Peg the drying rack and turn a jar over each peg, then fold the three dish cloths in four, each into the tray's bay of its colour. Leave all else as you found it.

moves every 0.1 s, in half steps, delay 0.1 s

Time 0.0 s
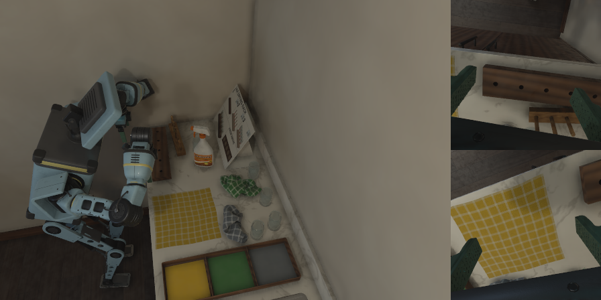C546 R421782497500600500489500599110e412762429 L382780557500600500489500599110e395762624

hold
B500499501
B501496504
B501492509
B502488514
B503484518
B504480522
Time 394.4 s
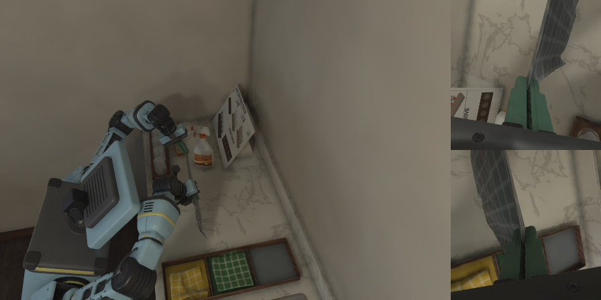C546 R476766448540583539584450519002e439729351 L462763508546588489412544481002e384757551

R504498491
R505498483
R505500478
R505502478
R504500485
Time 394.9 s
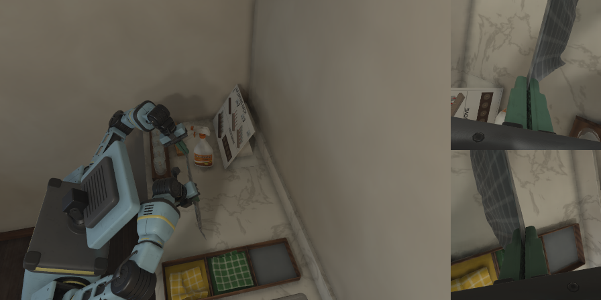C546 R477766445540583539584450519002e440729348 L462763508547588489412544481002e384757551

hold
hold
hold
hold
hold
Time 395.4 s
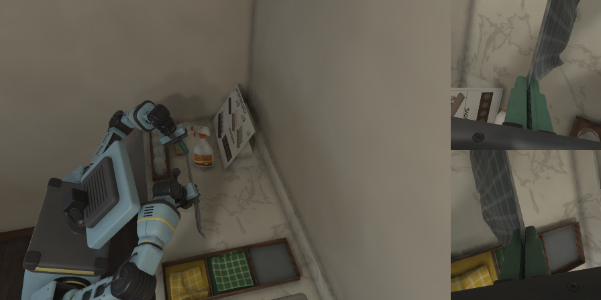C546 R477766444540583539584450519002e440729348 L462763508547588489412544481002e384757551

hold
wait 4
R503500497498502499490
hold
R501500503
R499500506500500500500
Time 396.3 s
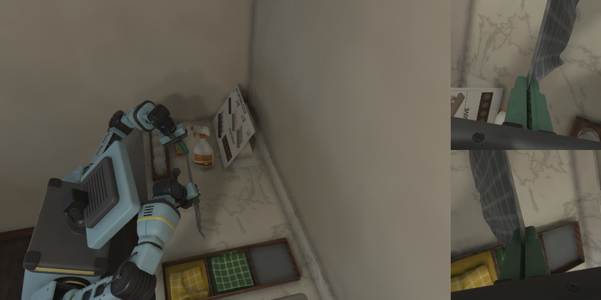C546 R477766444540583538584450519002e440729348 L462763508546588489412544481002e384757551

R501500509
R501500509
R499500506
hold
L500500500
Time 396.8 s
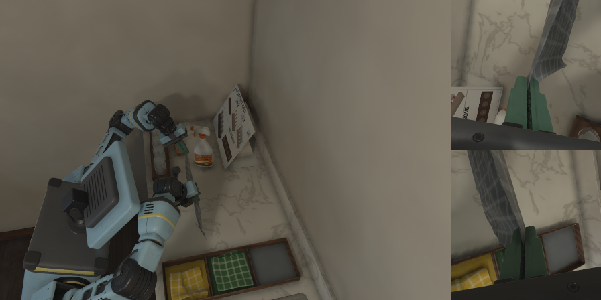C546 R477766447540583538584450519002e440729350 L462764508546588489412544480002e383757551

hold
hold
hold
hold
hold
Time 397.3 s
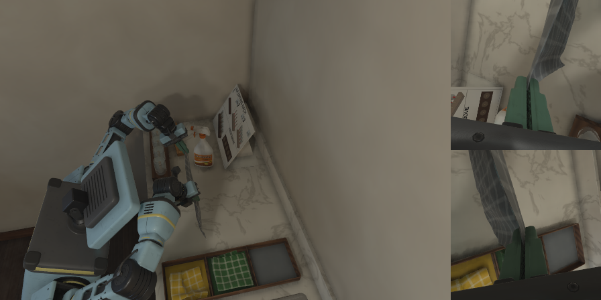C546 R477766447540583538584450519002e440729350 L462764508546588489412544480002e384757551

R502500496 L502500496
R502500490 L503500493 B500502502
R503500484500502500500 L506500485501502498500 B500505503
R504500480 L509500480 B499508505
R506500476500502500500 L510500476500502500500 B499509506
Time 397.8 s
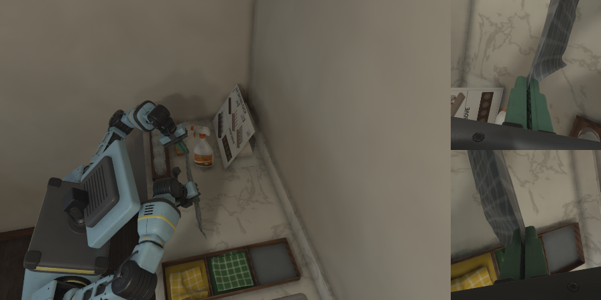C546 R477766446540583539584450519002e440729350 L462764508547588489412544481002e384757551

R507500468500504500500 L513500471 B499511507
R510500461500504500500 L516500463500504500500 B499512508
R509500458500504500500 L517500460 B499514509
R509500458 L517500460498504499500 B499515509
R510500456500504500500 L518500458498504499500 B498515510
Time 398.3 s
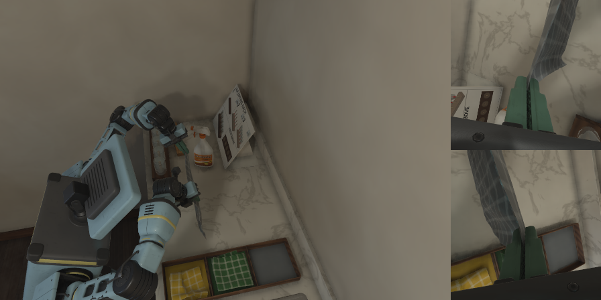C546 R477766446541583539584450519002e440730350 L462764508546588490412544481002e384754555

R511500455 L519500456500504500500 B498515510
R510500452500504500500 L520498454501504498500 B499515510
R509500454500504500500 L519498456e521480481 B499515509
R512500457500504500500 L519500460500504500500 B499514509
R508500460 L516500463 B499513509
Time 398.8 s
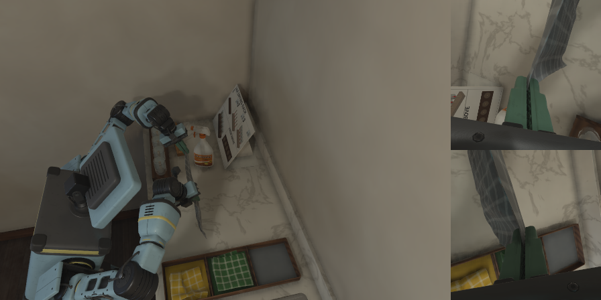C546 R477766447540583539584450519002e440732350 L462764508547588490412544480002e385750560

R507500464497504501500 L512500466498502499500 B499512508
R506500470 L511500470498502499500 B499510507
R505500478500502500500 L509500478500504500500 B499508505
R505500483 L507500483 B499506504
R504500486 L505498487 B500504502
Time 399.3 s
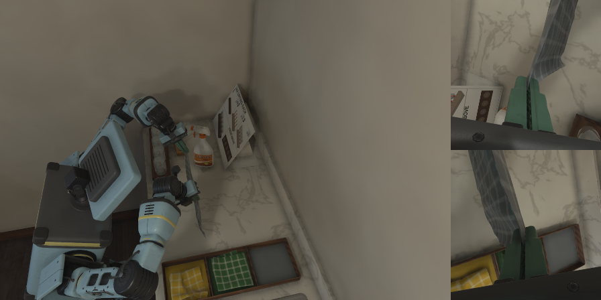C546 R476766447540583539584450520002e440734351 L462764509546588489412544481002e385748563

hold
hold
hold
hold
hold
hold
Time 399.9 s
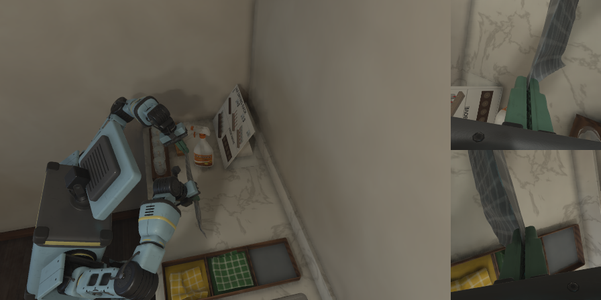C546 R476766447540583539584450520002e440734351 L462763509546588489412544480002e385747563

hold
hold
hold
R503530503502500501500e518526499 L497526503499500493500
R506558507e528544495 L496552505498502488500
R512564507501500503500e523538497 L507558505499502491500
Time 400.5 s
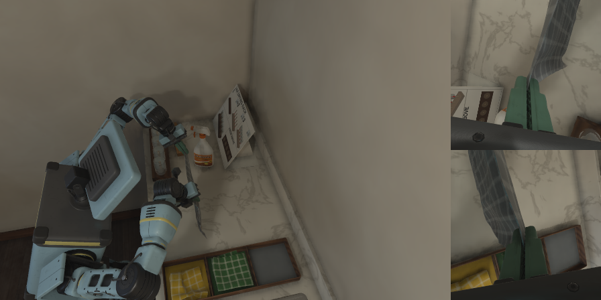C546 R477770448540583539585450519002e441736351 L461767509549586489414547480002e384749564

R517554505501500503500 L519548506
R521548502500500504500 L524542506499500502500
R523544503500500504500 L528540505498500506500
R528540505500500504500 L532540507499500506500
R532538507499500506500 L534540508500500504500
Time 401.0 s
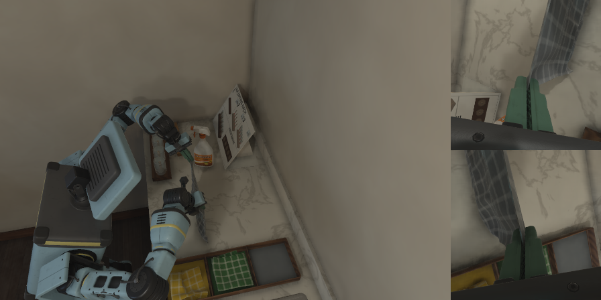C546 R482784449537584540586453519002e447744352 L467780511549586487413546481002e385756567

R535538509498500506500 L534540508498500504500
R537540509498500506500 L535540509498500504500
R537538509498500506500 L536538507498500504500
R535538509500500504500 L537536505499500506500e523506488
R536538507500500504500 L536536507499500506500
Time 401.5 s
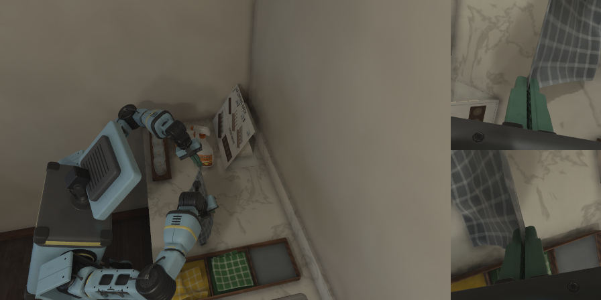C546 R492795452532587538589458520002e451751356 L477791513545589486411542480002e391760565

R539538506499500506500 L537536509498500504500
R538538508498500506500 L537538509498500504500
R535538509498500506500 L535538509498498504500
R536538507499502506500 L535538509499498506500
R537540505500500504500 L535538509499500506500
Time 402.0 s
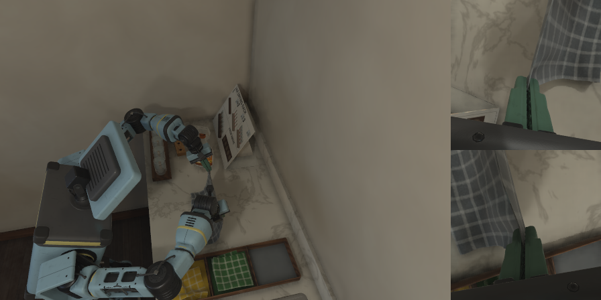C546 R502805454527589537591463521002e455758362 L487801515540590486409537480002e398763561

R537540505498500504500 L534538506498500504500
R535540509498500506500e506518531 L535536509498500504500
R535538509499500506500e507520534 L537534511499500506500
R534534506500500504500 L533532510
R521524502 L520522504499500502500
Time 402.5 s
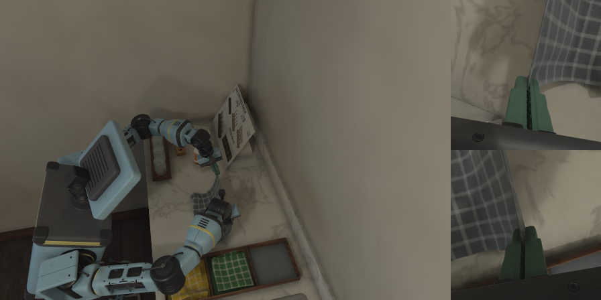C546 R512816456523590537593468521002e457765370 L497811518535593485407531479002e406767556

hold
L499498502
hold
hold
hold
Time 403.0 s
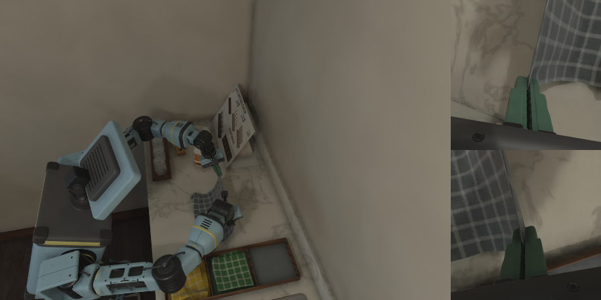C546 R513818456523590537593468521002e458767372 L498813518535592484407531480002e408769554

R501500498
hold
R506494501 L504494500501500498500
R516484503501500494500 L514486502502500494500
R524476506502500490500 L524478504502498490500
R525474507503500488500 L525474507503498488500
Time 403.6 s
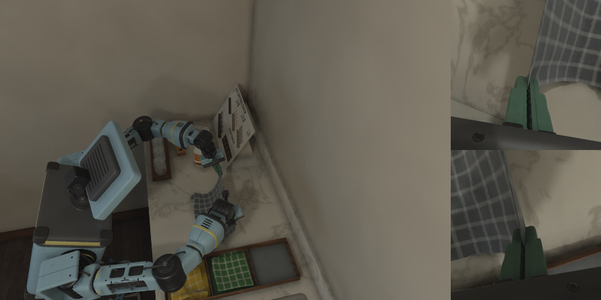C546 R515816456524590537592467521002e458767373 L500811518536592485408533480002e408769554

R527474507503500488500 L525474508503500488500
R530474506503500488500 L525476508502500490500
R528476505502500490500 L525476508502500490500
R528476505502500490500 L525474507503500488500
R524480506502502490500 L521478502502500490500
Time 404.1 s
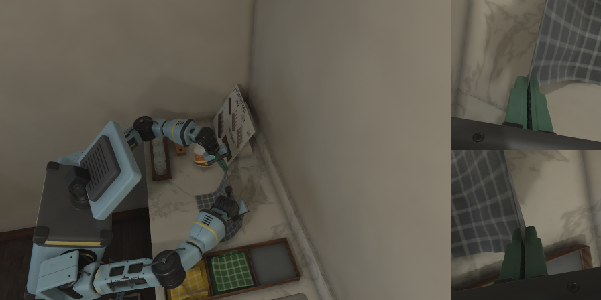C546 R523809458533586539588457520002e457765375 L507805520545588487412542480002e409767552

R512488503 L510488502501500494500
hold
hold
L500500500
hold
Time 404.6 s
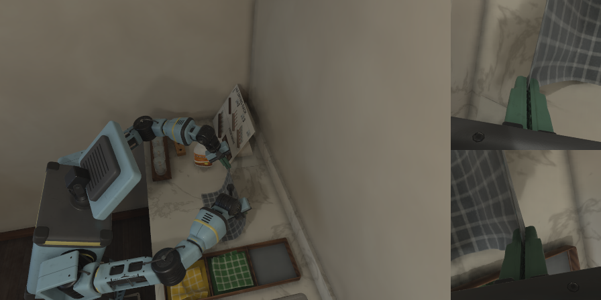C546 R526806459537584540586453519002e457764377 L509802521550586487414547481002e410766551

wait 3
R483484495 L484484497
R467466490 L468468493
R459456489 L460458492e474474519
R460462492 L459462493
R462462492 L462464492
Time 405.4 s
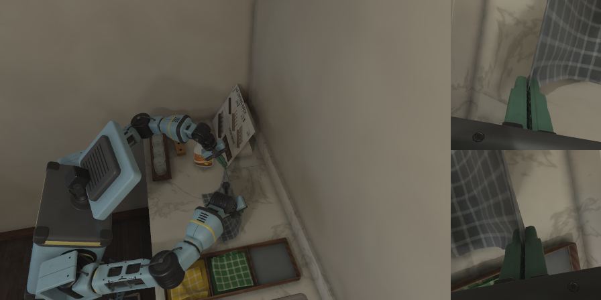C546 R520801457537584540586453519002e456760372 L504796519550586488414547481002e406763554

R462466492 L464466493
R462460492 L465460491
R462462492 L463460491
R461462494 L461462490
R461462494 L463462491
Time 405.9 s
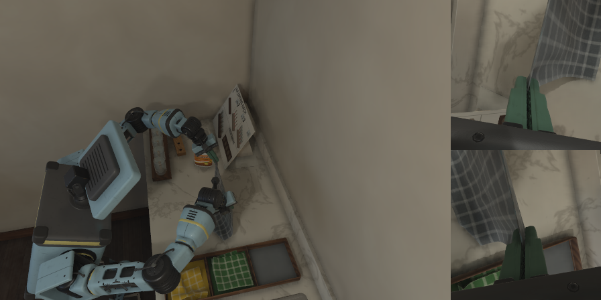C546 R509790455537584540586453519002e453753365 L494786517550586488414547481002e400758558

R462464492 L461464490
R462468492 L461466490
R458472491 L460470492e476484509
R456474490499498497500e485478478 L458474491501500498500e475482509
R456478490e483476478 L456478490
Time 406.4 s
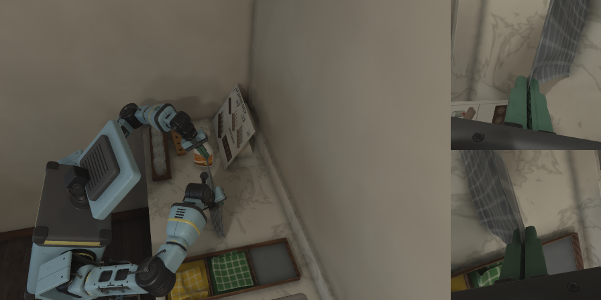C546 R499781453537584540586453519002e450747360 L483776514550586488414547481002e394754561

R456478492501500498500 L455480489
R454486491 L454486491501500498500
R455486489 L454488491
R455484487501500498500 L454486491
R455484489 L454484491501500498500
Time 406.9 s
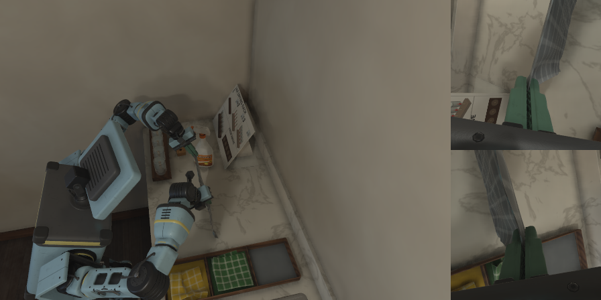C546 R485775450539583540585451519002e446741353 L469771512551585488415549481002e385752565

R456484490501500498500 L455484489
R458488491 L457484488
R475492493 L475490493
R492498499 L492496499
hold
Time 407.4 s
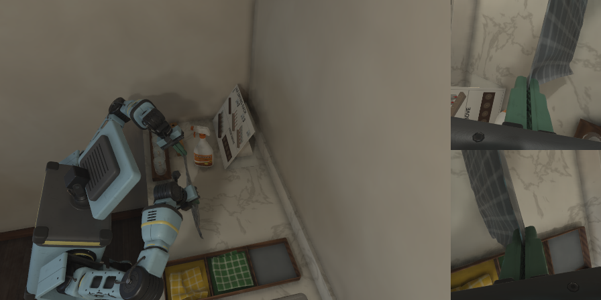C546 R476772448540582540584450519002e443739350 L459768509552584489415550481002e381751567

hold
hold
hold
hold
hold
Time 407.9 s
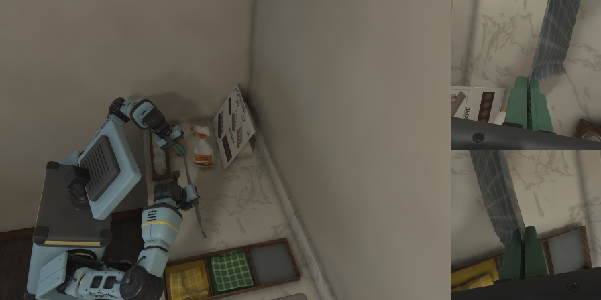C546 R476772448540582540585450519002e443739350 L459768509552585489415550481002e381751567

hold
hold
hold
hold
hold
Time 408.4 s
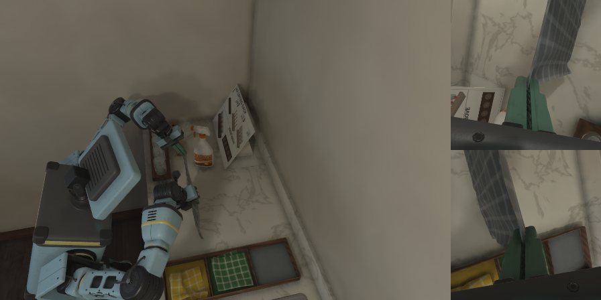C546 R476772448540582540585450519002e443739350 L459768509552585489415550481002e381751567

hold
hold
hold
hold
hold
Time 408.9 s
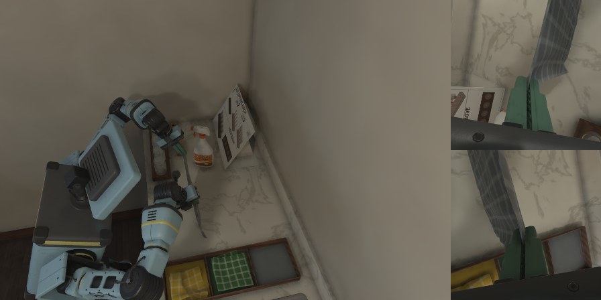C546 R476772448540582540585450519002e443739350 L459768509552585489415550481002e381751567

hold
hold
hold
hold
hold
